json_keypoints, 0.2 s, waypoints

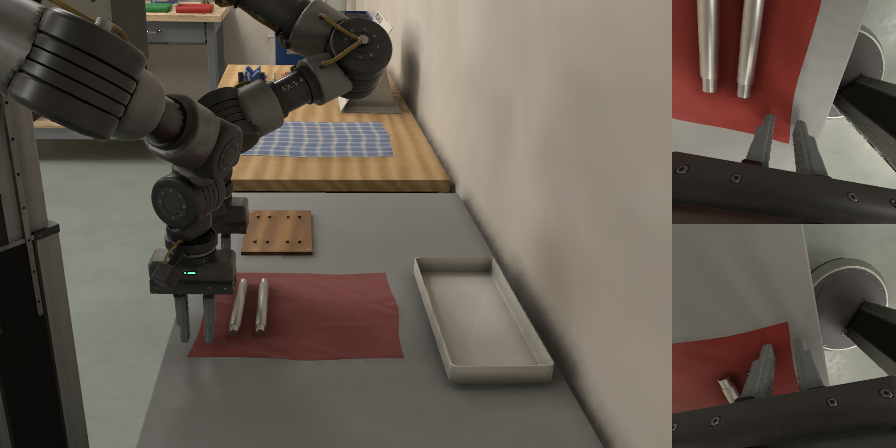R 357 19 25, 0 0 -100, -82 -57 0, 23. L 238 186 22, 0 0 -100, -82 -58 0, 23. Base. Camera 998 -600 569, -51 77 -39, 83 56 2
{"right": {"points": [357.8, 19.4, 144.6, 375.0, 31.7, 24.5, 339.7, 6.9, 24.7]}, "left": {"points": [238.0, 186.4, 142.4, 220.7, 173.9, 22.4, 255.7, 198.6, 22.4]}, "base": [0.0, 0.0, 0.000]}

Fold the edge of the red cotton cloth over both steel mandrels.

{"right": {"points": [358.2, 18.3, 140.0, 375.7, 30.7, 20.0, 340.4, 5.9, 20.0]}, "left": {"points": [238.3, 186.4, 138.7, 221.0, 173.8, 18.7, 256.0, 198.5, 18.7]}}
